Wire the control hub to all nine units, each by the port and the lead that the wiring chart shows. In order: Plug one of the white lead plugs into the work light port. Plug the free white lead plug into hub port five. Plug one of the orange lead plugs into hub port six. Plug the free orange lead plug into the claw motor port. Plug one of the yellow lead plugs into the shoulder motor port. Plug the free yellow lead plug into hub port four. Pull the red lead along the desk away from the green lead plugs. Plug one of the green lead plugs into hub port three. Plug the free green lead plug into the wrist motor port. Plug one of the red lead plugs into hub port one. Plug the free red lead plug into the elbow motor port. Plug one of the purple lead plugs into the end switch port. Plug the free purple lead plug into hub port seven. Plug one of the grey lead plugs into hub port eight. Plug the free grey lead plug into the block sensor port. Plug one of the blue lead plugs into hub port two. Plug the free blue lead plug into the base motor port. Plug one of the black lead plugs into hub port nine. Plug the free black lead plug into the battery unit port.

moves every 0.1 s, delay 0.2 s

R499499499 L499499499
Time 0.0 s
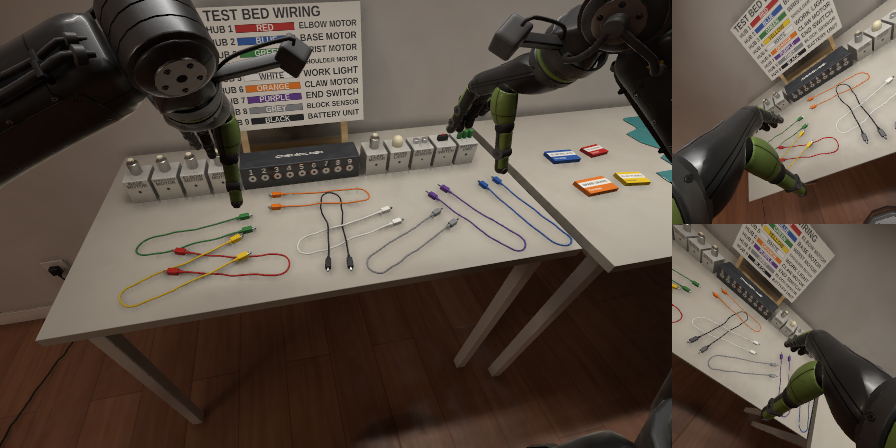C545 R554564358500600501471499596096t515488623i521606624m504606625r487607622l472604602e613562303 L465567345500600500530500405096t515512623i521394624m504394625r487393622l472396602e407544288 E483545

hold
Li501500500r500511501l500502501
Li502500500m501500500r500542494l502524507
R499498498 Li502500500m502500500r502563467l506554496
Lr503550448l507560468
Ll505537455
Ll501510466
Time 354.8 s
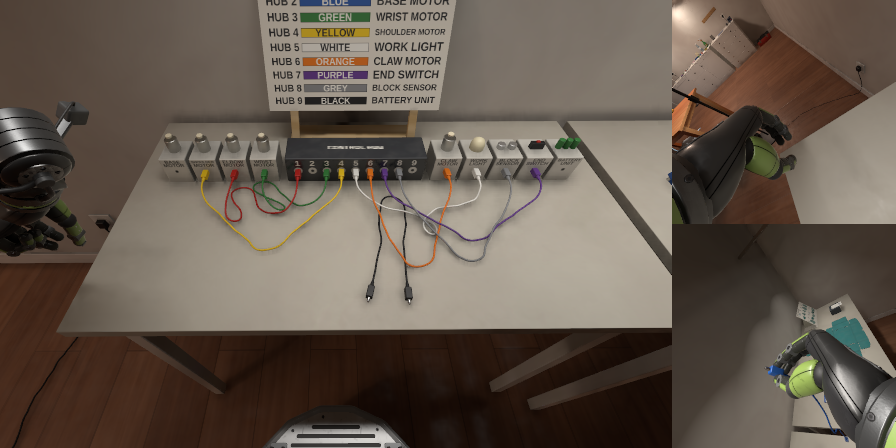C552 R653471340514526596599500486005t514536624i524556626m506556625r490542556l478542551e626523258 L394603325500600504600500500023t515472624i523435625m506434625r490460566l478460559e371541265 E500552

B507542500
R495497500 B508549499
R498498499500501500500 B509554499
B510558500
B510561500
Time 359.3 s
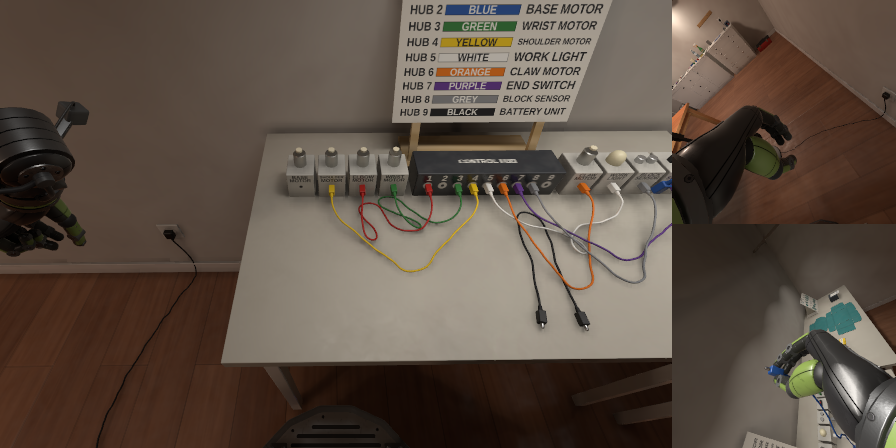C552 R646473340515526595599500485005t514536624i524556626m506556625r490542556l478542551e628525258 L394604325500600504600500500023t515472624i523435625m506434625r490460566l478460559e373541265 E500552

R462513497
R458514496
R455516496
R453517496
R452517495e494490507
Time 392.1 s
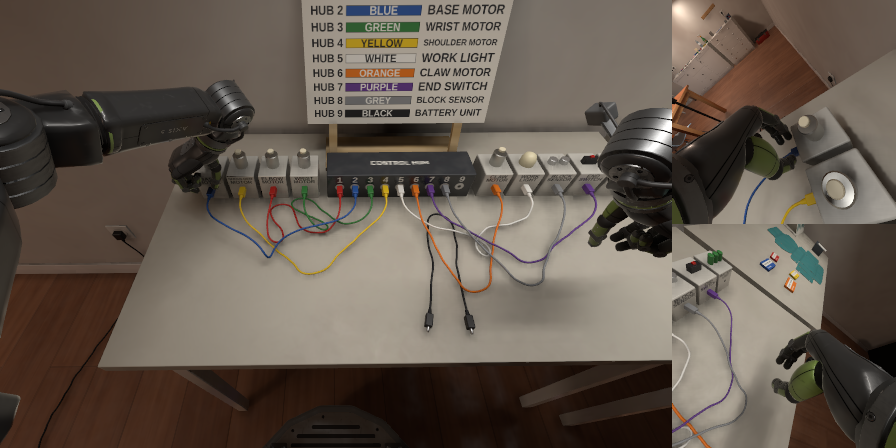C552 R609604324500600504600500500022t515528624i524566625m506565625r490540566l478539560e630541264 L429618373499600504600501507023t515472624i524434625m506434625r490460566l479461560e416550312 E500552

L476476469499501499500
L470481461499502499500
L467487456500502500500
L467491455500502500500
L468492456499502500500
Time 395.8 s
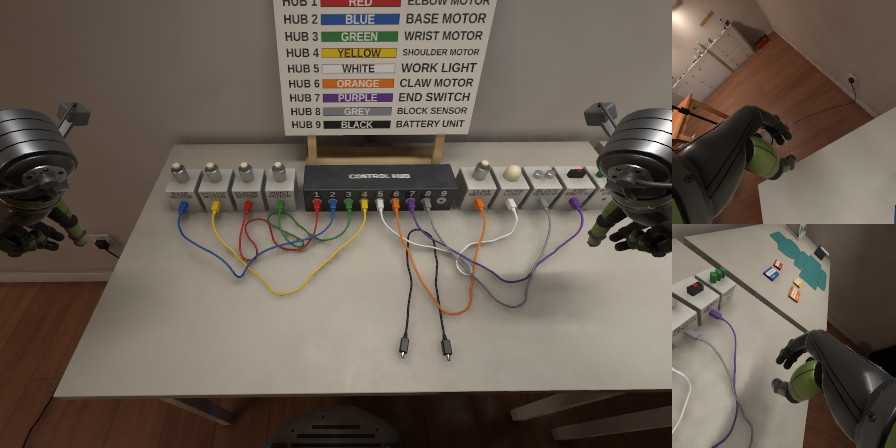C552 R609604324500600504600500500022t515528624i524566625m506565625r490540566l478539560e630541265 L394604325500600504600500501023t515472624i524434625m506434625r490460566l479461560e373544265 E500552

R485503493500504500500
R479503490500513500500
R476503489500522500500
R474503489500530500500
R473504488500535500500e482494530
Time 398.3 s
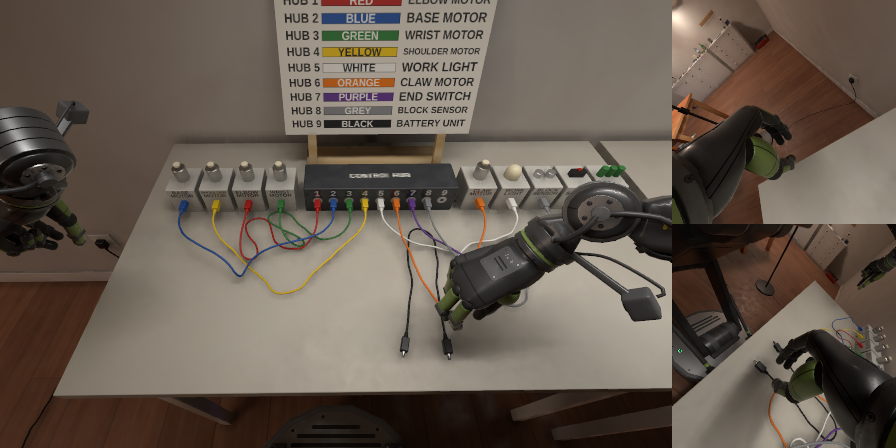C552 R550620299501600496401501488022t515528624i524566625m506565625r490540566l478539560e631548266 L394603325500600504600500501023t515472624i524434625m506434625r490460566l479461560e372544265 E500552

R497515498501509501500
R499511499
R500506499
hold
hold
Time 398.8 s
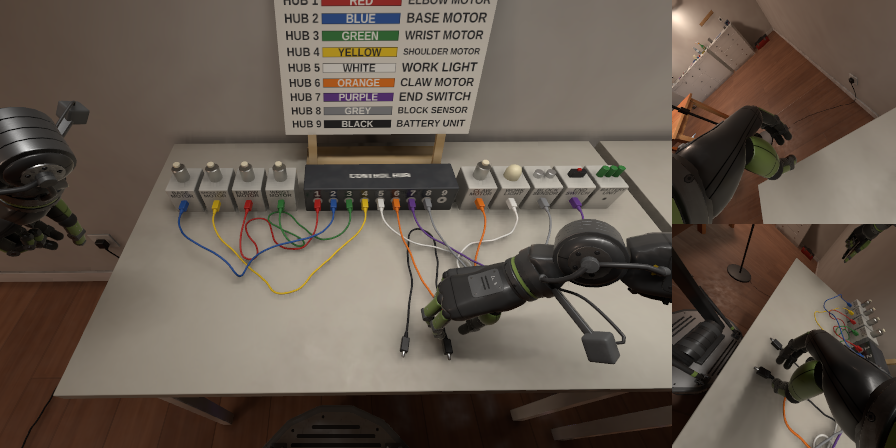C552 R548628298500600497400500504022t515528624i524566625m506565625r490540566l478539560e631552265 L394603325500600504600500501023t515472624i524434625m506434625r490460566l479461560e372544265 E500552

hold
R500505497500498500500
R501510495500497500500
R501513494500497500500e500508501 Le500499500
R500513495e499509501
R500511497500499500500
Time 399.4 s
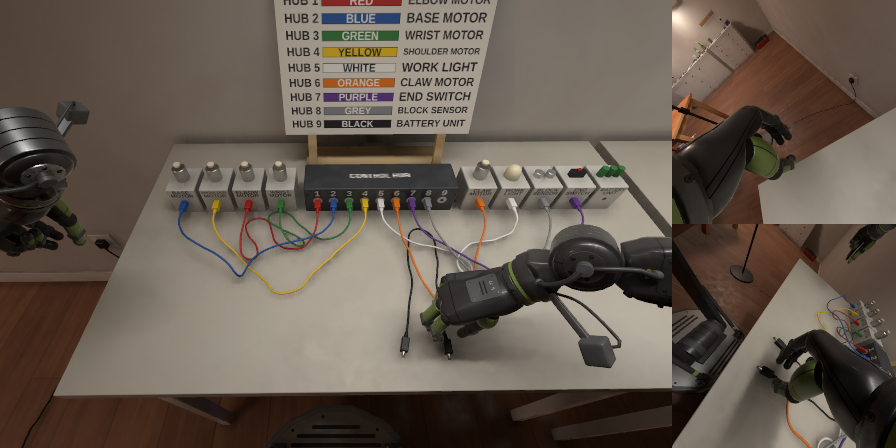C552 R548632296500600497400500500022t515528624i524566625m506565625r490540566l478539560e631554266 L394604325500600504600500501023t515472624i524434625m506434625r490460566l479461560e373544265 E500552

R501508499
R501504499
hold
hold
hold
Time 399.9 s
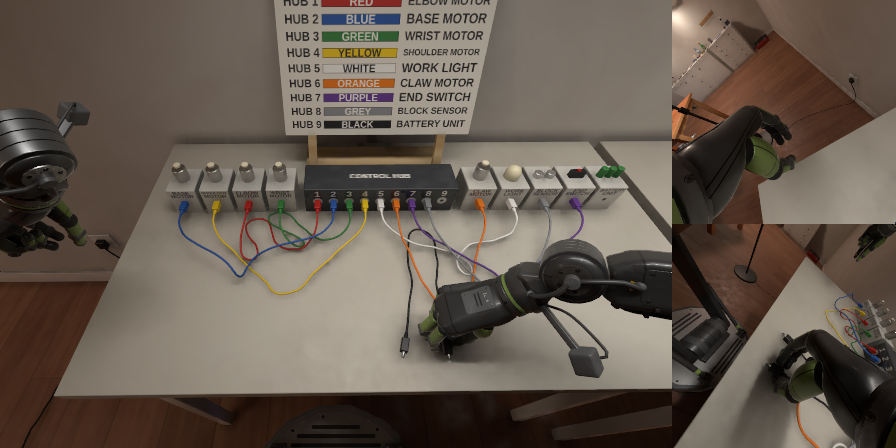C552 R548636296500600497400500499022t515528624i524566625m506565625r490540566l478539560e631556267 L394604325500600504600500501023t515472624i524434625m506434625r490460566l479461560e373544265 E500552

hold
R499499500
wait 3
R500500499
R500501499
hold
hold
Rt500504500i500495500m500496500
R502500499
Rt500505500i500494500m500496500
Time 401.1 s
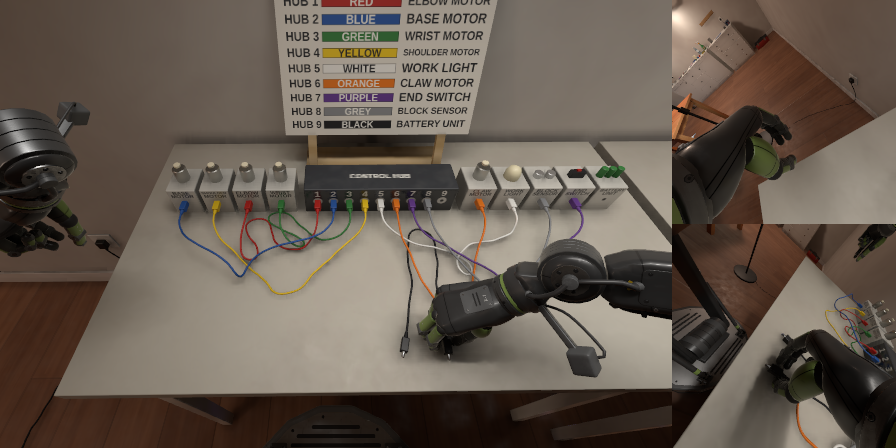C552 R548636296500600497400500499022t515528624i524565625m506565625r490540566l478539560e631556267 L394604325500600504600500501023t515472624i524434625m506434625r490460566l479461560e373544265 E500552

Rt500504500i500494500m500496500
Rt500504500i500494500m500496501
Rt500502500m500496501
Rt500499500i500499499m500495500
Rm500494500
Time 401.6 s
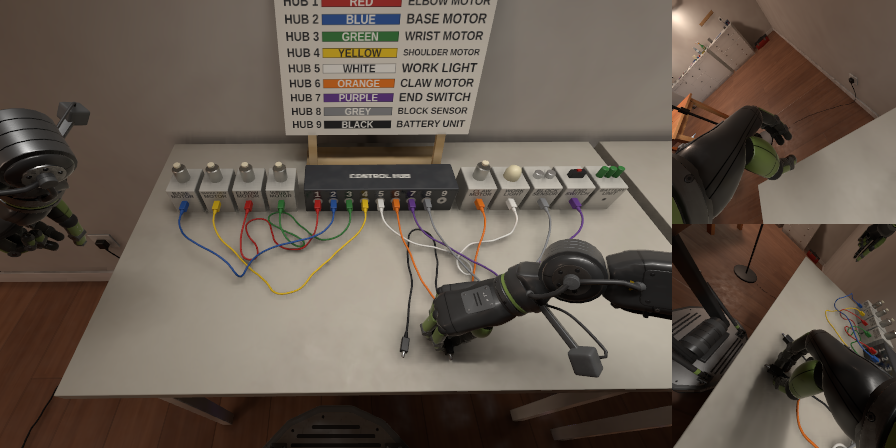C552 R548636296500600497400500499010t515533625i524558626m506558625r490540566l478539560e631556267 L395604325500600504600500501023t515472624i524434625m506434625r490460566l479461560e373544265 E500552

Rm500497500
Rt501514496i499493498m500497498r500500499l501500499
R501501500500500500500t502525491i498488496m499493495r500500497l501500497
Rt503531487i497485494m499489493
R500496503m499488493r500500497l501500497
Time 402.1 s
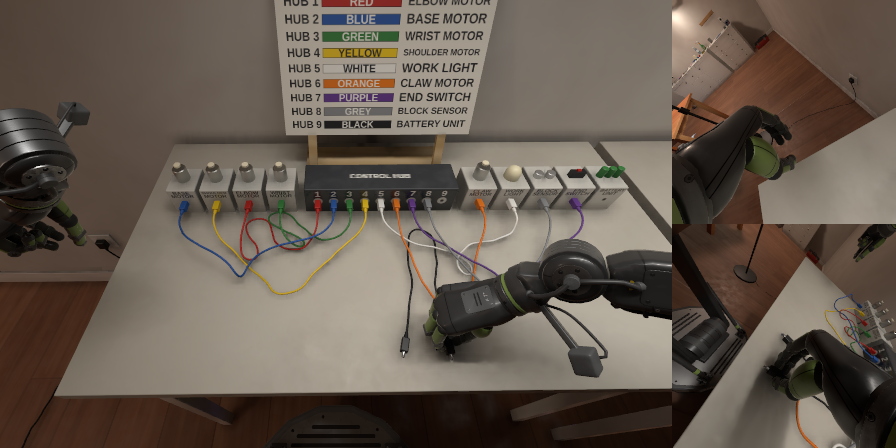C552 R548636296500600497400500499006t515534624i525556625m506554625r490540565l479539558e631556267 L394604325500600504600500501023t515472624i524434625m506434625r490460566l479461560e373544265 E500552

R499491507t504528488r500500497l501501497
R499486512500499500500r500500497
R499483515500497500500t504528488r500500497l500500498
R499481516500493500500r500501497l500500498
R499479517500487500500
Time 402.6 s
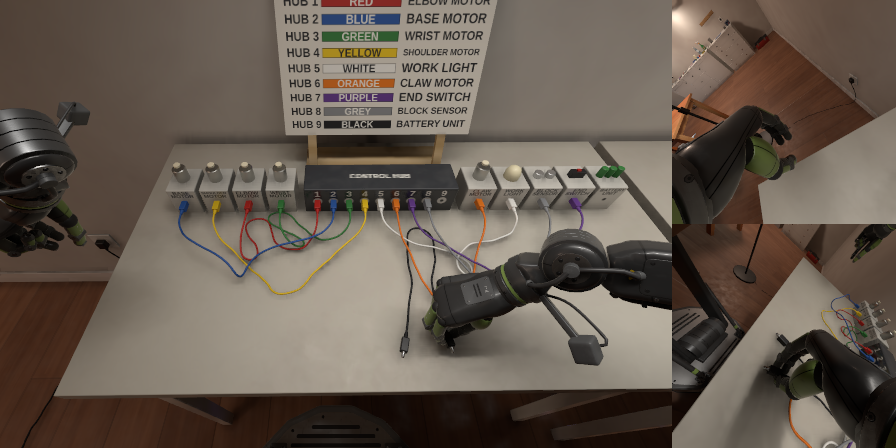C552 R548631301500600497400500497005t515535624i525556625m508555625r490540560l479540554e630554269 L394604325500600504600500501023t515472624i524434625m506434625r490460566l479461560e373544265 E500552

R499478519500483500500
R498476520500481500500m497487493r500501498l500501499
R498476520500479500500
R498476520500478500500
R498477519500478500500r500501499l500501499
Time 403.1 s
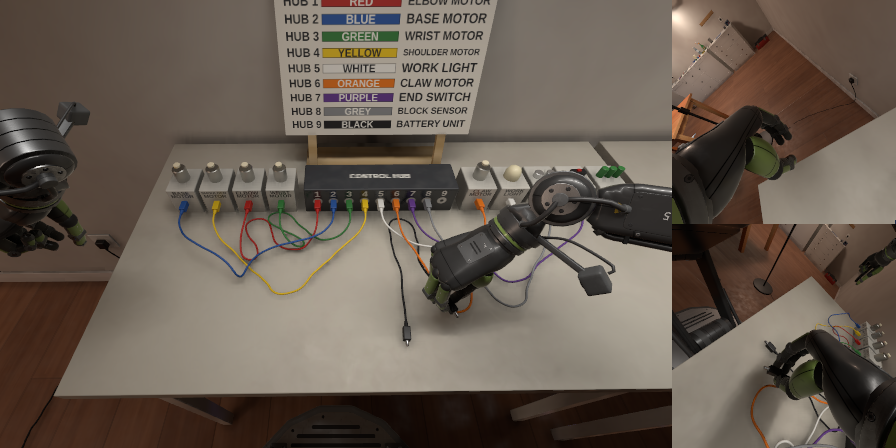C552 R547620310501600497405500470005t514535624i525556625m505555625r490541558l479540552e624551280 L394604325500600504600500501023t515472624i524434625m506434625r490460566l479461560e373544265 E500552

R498477517500478500500e480488525
R499477515500478500500
R499477514500477500500r499501499
R499478512500477500500
R499478511500478500500
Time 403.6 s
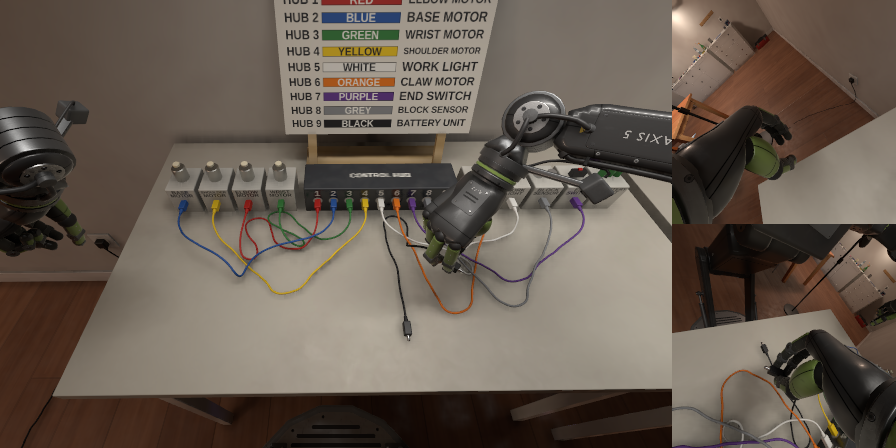C552 R546607320502600497426499433005t514535624i525556625m503554625r490542556l478541551e614545293 L395603324500600504600500501023t515472624i524434625m506434625r490460566l479461560e373544265 E500552

R500478510500478500500
R500477509500478500500
R500477507500478499500
R500477506500478499500
R500478505500478500500
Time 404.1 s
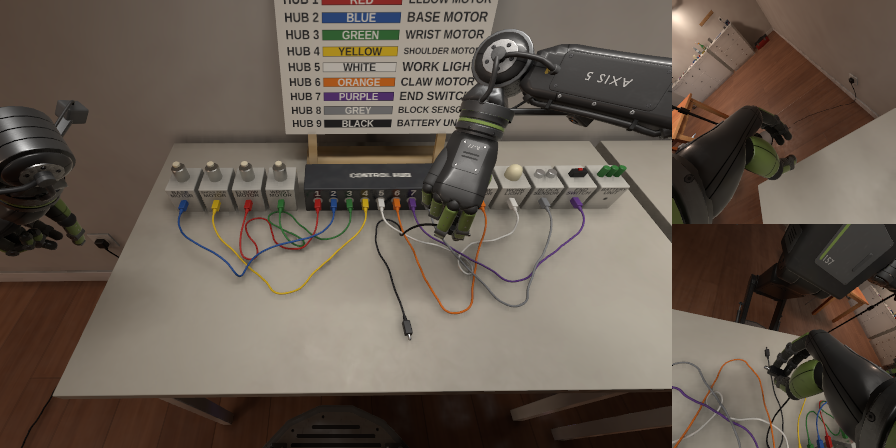C552 R546595326502600498461499408005t514535624i525556625m503554625r490543556l478541551e603540302 L395603324500600504600500501023t515472624i524434625m506434625r490460566l479461560e373544265 E500552

R500477504500478499500e480482509
R499477503500478496500e475471507
R499477502501478492500e471468506
R499478501501478490500e470467502
R499477500502478490500e469461497
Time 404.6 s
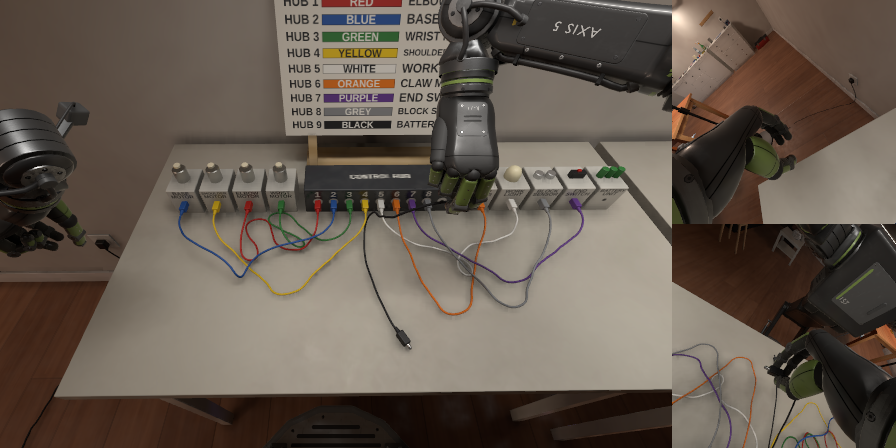C552 R546582329509600500507500400005t514535624i525556625m503554625r490543556l478541551e590529306 L395604324500600504600500501023t515472624i524434625m506434625r490460566l479461560e373544265 E500552

R499478499503478490500e469459492
R500477498504478490500e471462489
R500478498504478491500e476468487
R500478498505477491500e478469484
R500478498506477491500e480468479
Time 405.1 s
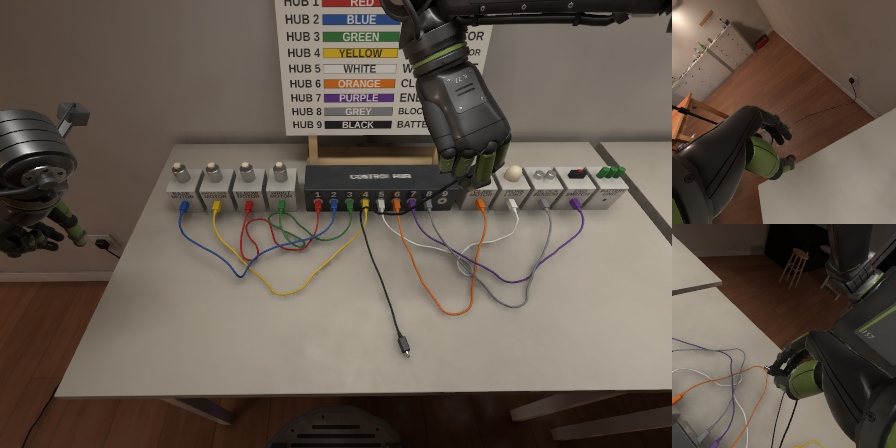C552 R546570330525596513548500412005t514535624i525556625m503554625r490543556l478541551e575509301 L395604324500600504600500501023t515472624i524434625m506434625r490460566l479461560e373544265 E500552

R501478498507478492500e486472479
R501478497507478493500e495479481
R501478497507478493500e501483482
R502478498509478494500e503482479
R502478498509478495500e502478472
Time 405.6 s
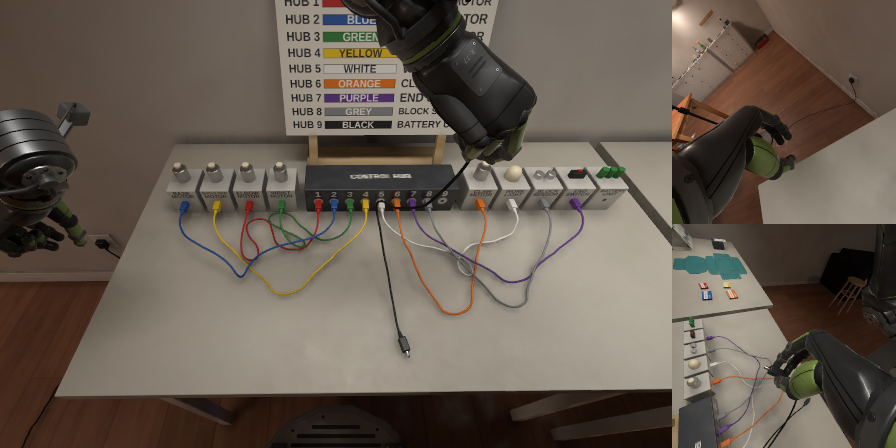C552 R546559330529589534578499437005t514535624i525556625m503554625r490543556l478541551e570495291 L395604324500600504600500501023t515472624i524434625m506434625r490460566l479461560e373544265 E500552

R502477497509478496500e507480471
R502477497509478497500e515487474
R503477498510478497500
R504478498510478498500
R503477498510478499500e533502482
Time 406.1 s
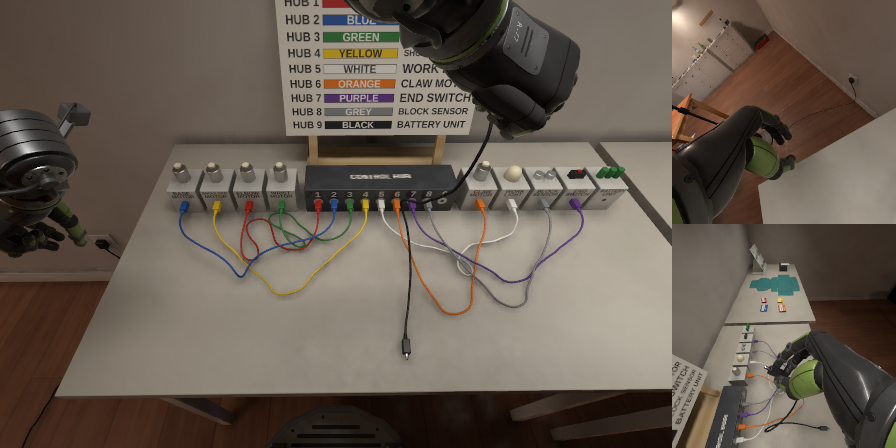C552 R546547331516579559597500475005t514535624i525556625m503554625r490543556l478541551e577486276 L395604325500600504600500501023t515472624i524434625m506434625r490460566l479461560e373544265 E500552

R504477499511478500500
R504477499511479501500
R504476499510478502500e542517484
R504475499510478502500e547527489
R504476500510478503500e547535492
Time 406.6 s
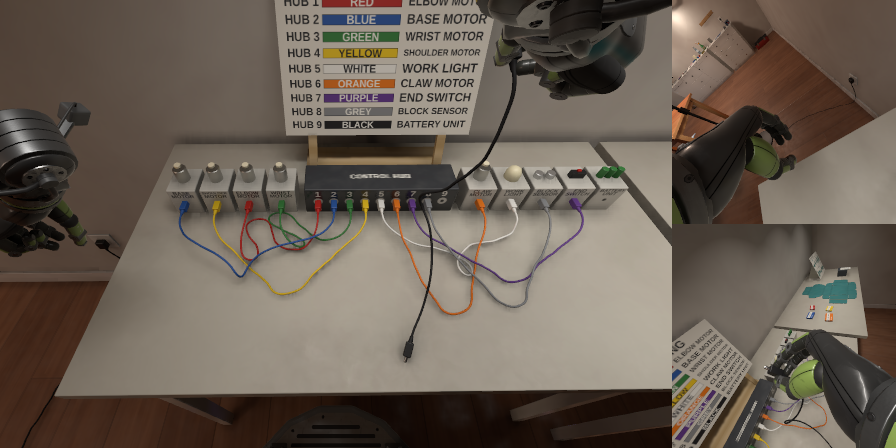C552 R546533331484564575598500521005t514535624i525556625m503554625r490543556l478541551e598491266 L395604325500600504600500501023t515472624i524434625m506434625r490460566l479461560e373544265 E500552

R504476501509478505500e545541495
R504474501509478506500e542545496
R505473501509478506500
R504473502508477506500
R504470502508477507500
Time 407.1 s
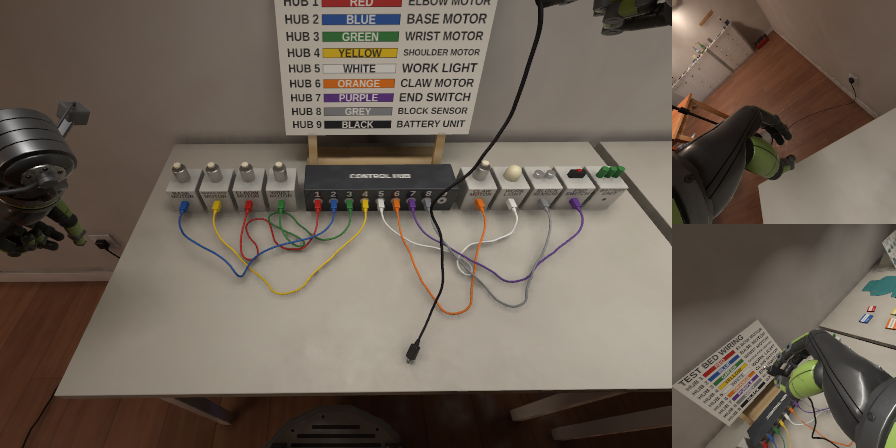C552 R546518332448548570580500560005t514535624i525556625m503554625r490543556l478541551e621512262 L394604325500600504600500501023t515472624i524434625m506434625r490460566l479461560e373544265 E500552

R504469502508478508500
R503467502506478509500
R502465502505479509500
R502463502505484507500
R502461502503490504500
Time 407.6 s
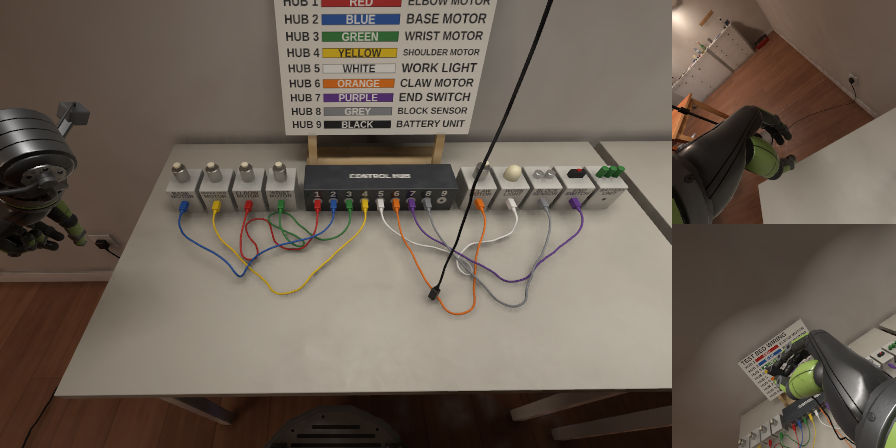C552 R546502332419532549552500585005t514535624i525556625m503554625r490543556l478541551e629527257 L394604325500600504600500501023t515472624i524434625m506434625r490460566l479461560e372544265 E500552

R500462501501495502500e492483505
R499465500
R499468498
R500472498
R500477499
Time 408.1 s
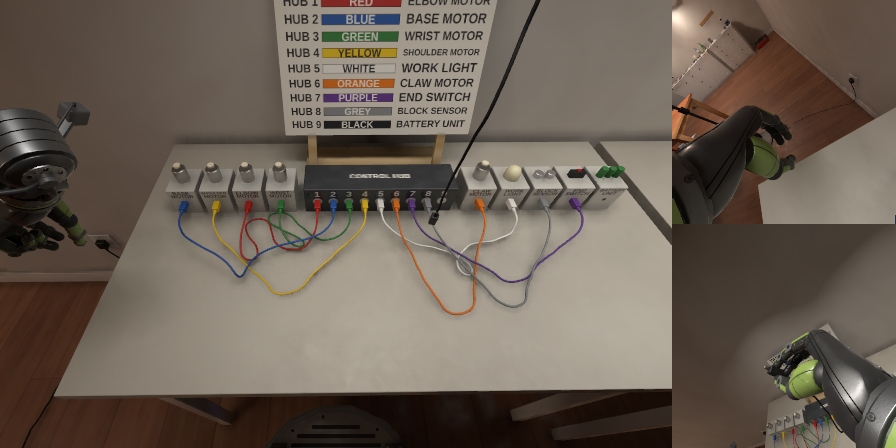C552 R546482333412526539540500592005t514535624i525556625m503554625r490543556l478541551e625520260 L394604325500600504600500501023t515472624i524434625m506434625r490460566l479461560e373544265 E500552

R500481500
R501485499
R501488498
R500493498
hold
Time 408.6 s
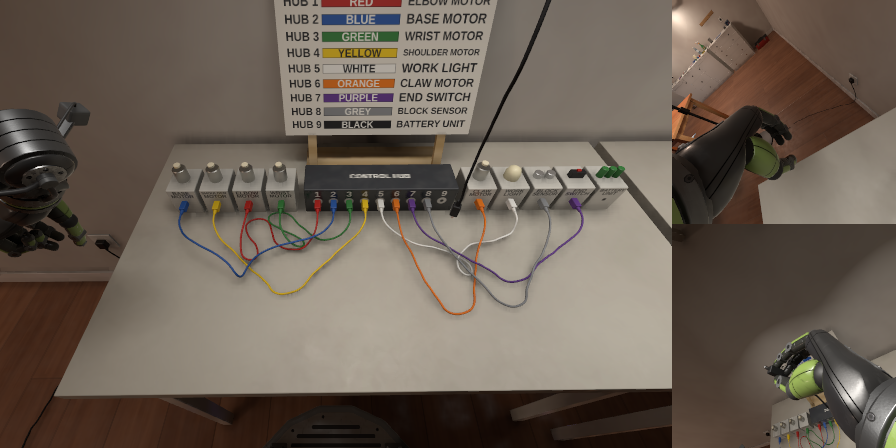C552 R546472333412526539540500591005t514535624i525556625m503554625r490543556l478541551e622515262 L394604325500600504600500501023t515472624i524434625m506434625r490460566l479461560e373544265 E500552

hold
hold
hold
hold
R501500499
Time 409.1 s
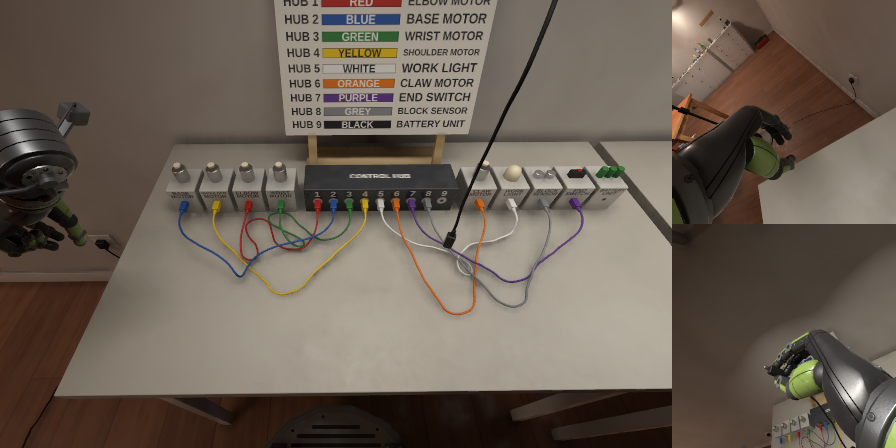C552 R546471333412526539540500591005t514535624i525556625m503554625r490543556l478541551e622514262 L394604325500600504600500501023t515472624i524434625m506434625r490460566l479461560e373544265 E500552

hold
hold
hold
hold
hold
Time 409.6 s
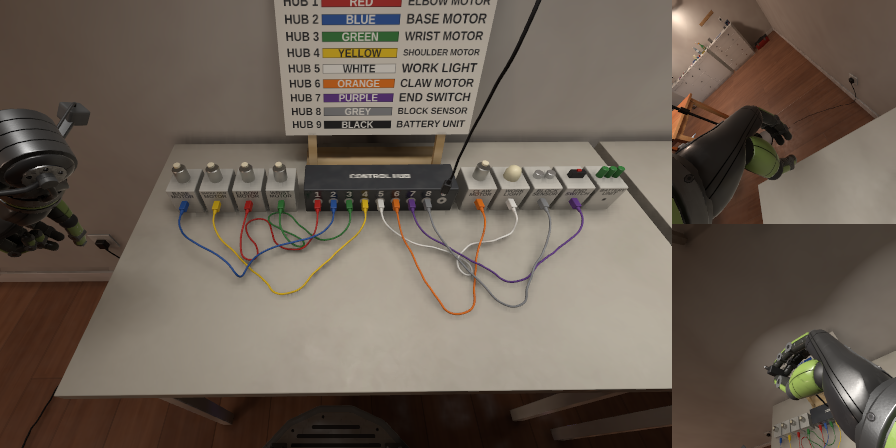C552 R546471333412526539540500591005t514535624i525556625m503554625r490543556l478541551e622515262 L394604325500600504600500501023t515472624i524434625m506434625r490460566l479461560e373544265 E500552

hold
hold
hold
hold
hold
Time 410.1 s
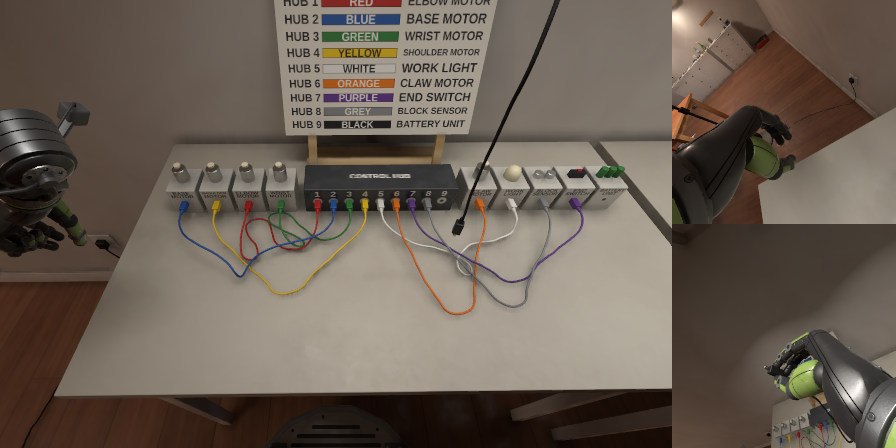C552 R546471333412526539540500591005t514535624i525556625m503554625r490543556l478541551e622515262 L394604325500600504600500501023t515472624i524434625m506434625r490460566l479461560e373544265 E500552

hold
hold
hold
hold
hold
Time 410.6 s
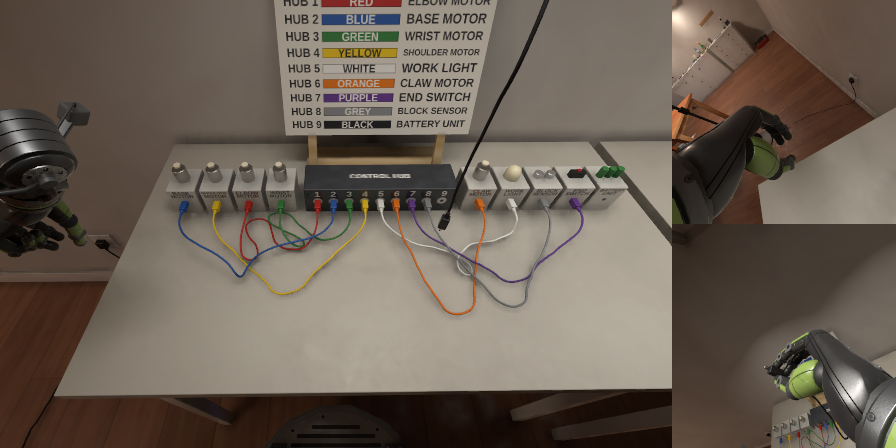C552 R546471333412526539540500591005t514535624i525556625m503554625r490543556l478541551e622515262 L394604325500600504600500501023t515472624i524434625m506434625r490460566l479461560e373544265 E500552

hold
hold
hold
hold
hold
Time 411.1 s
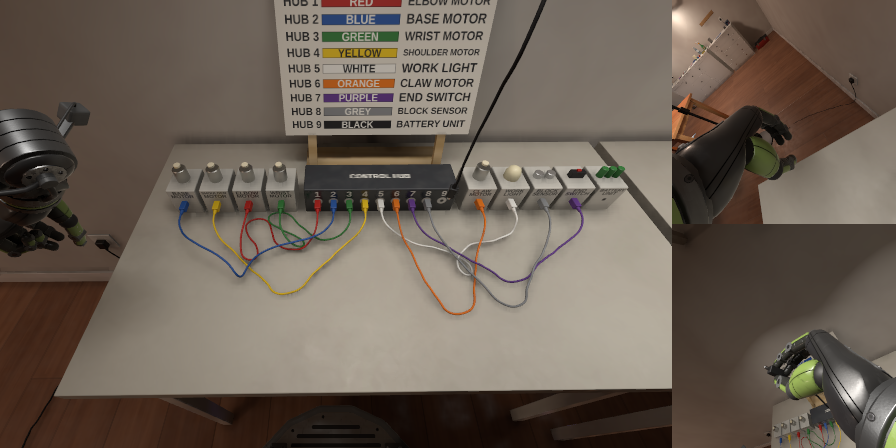C552 R546471333412526539540500591005t514535624i525556625m503554625r490543556l478541551e622515262 L394604325500600504600500501023t515472624i524434625m506434625r490460566l479461560e373544265 E500552

hold
hold
hold
hold
hold
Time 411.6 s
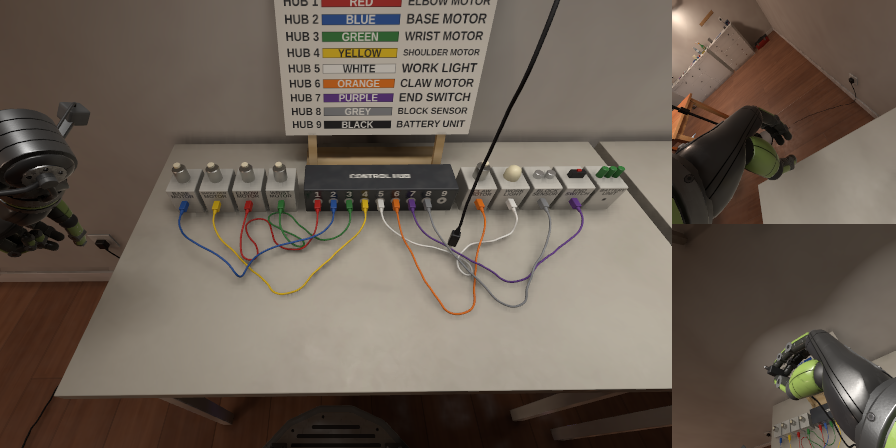C552 R546471333412526539540500591005t514535624i525556625m503554625r490543556l478541551e622515262 L394604325500600504600500501023t515472624i524434625m506434625r490460566l479461560e373544265 E500552

hold
hold
hold
hold
hold
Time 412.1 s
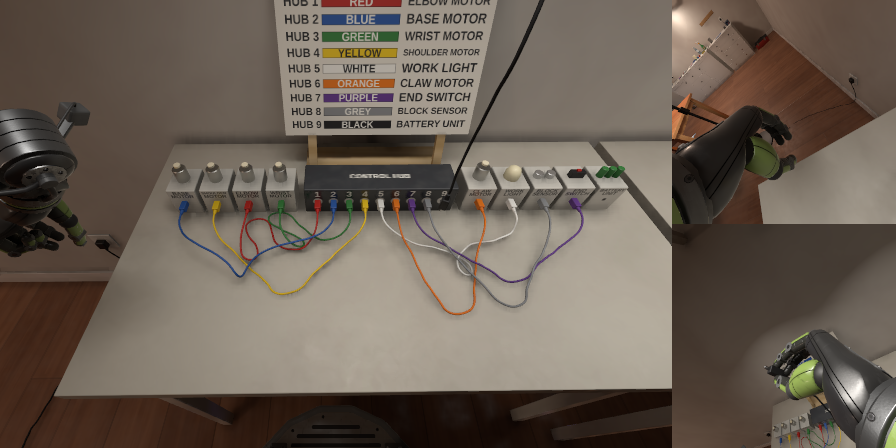C552 R546471333412526539540500591005t514535624i525556625m503554625r490543556l478541551e622515262 L394604325500600504600500501023t515472624i524434625m506434625r490460566l479461560e373544265 E500552

hold
hold
hold
hold
hold
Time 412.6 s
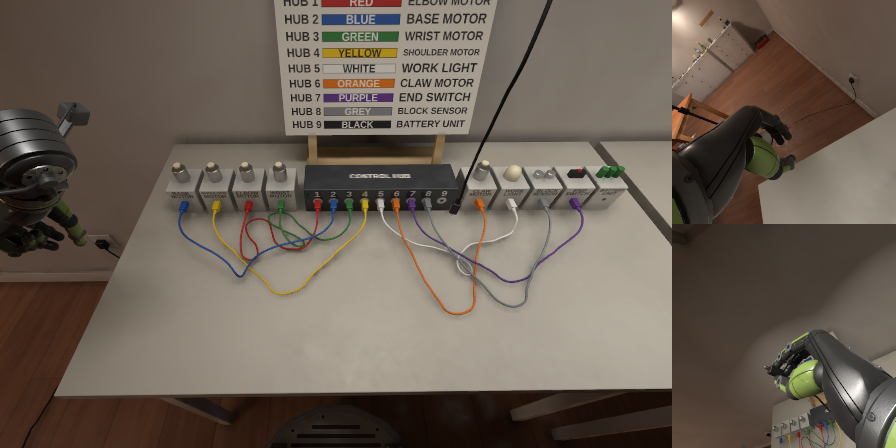C552 R546471333412526539540500591005t514535624i525556625m503554625r490543556l478541551e622515262 L394604325500600504600500501023t515472624i524434625m506434625r490460566l479461560e373544265 E500552

hold
hold
hold
hold
hold
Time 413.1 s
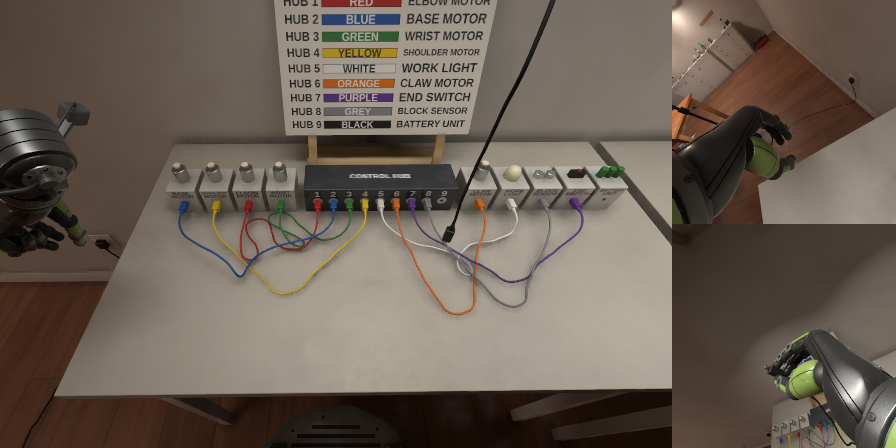C552 R546471333412526539540500591005t514535624i525556625m503554625r490543556l478541551e622515262 L394604325500600504600500501023t515472624i524434625m506434625r490460566l479461560e373544265 E500552

hold
hold
hold
hold
hold
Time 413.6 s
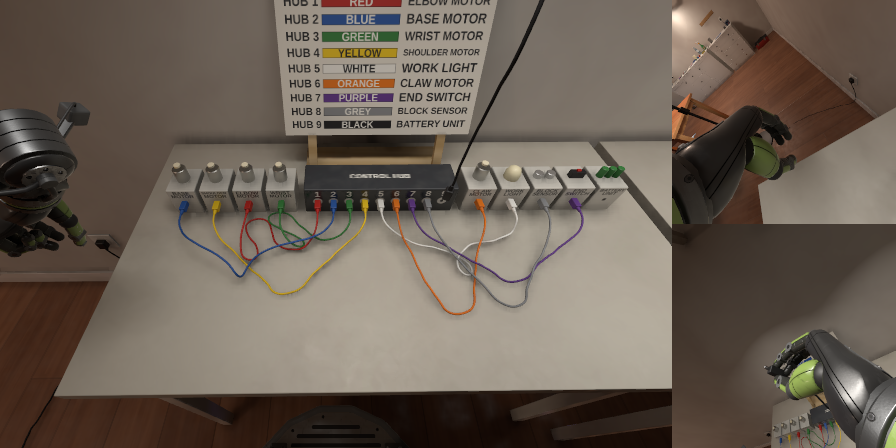C552 R546471333412526539540500591005t514535624i525556625m503554625r490543556l478541551e622515262 L394604325500600504600500501023t515472624i524434625m506434625r490460566l479461560e373544265 E500552

hold
hold
hold
hold
hold
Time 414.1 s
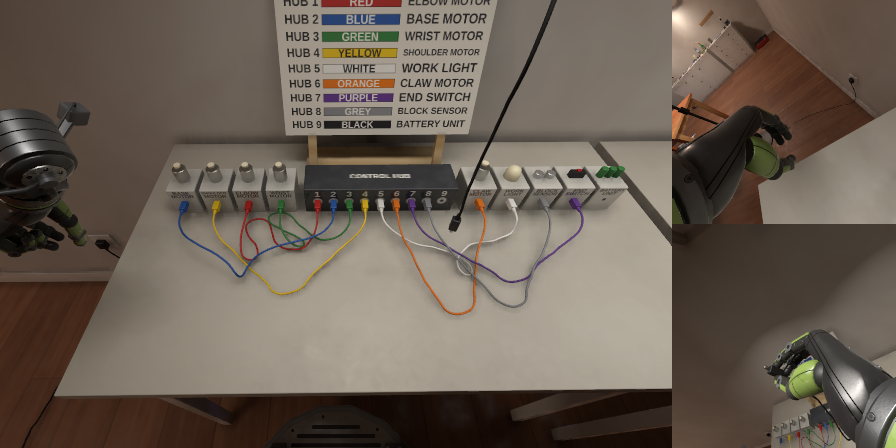C552 R546471333412526539540500591005t514535624i525556625m503554625r490543556l478541551e622515262 L394604325500600504600500501023t515472624i524434625m506434625r490460566l479461560e373544265 E500552

hold
hold
hold
hold
hold
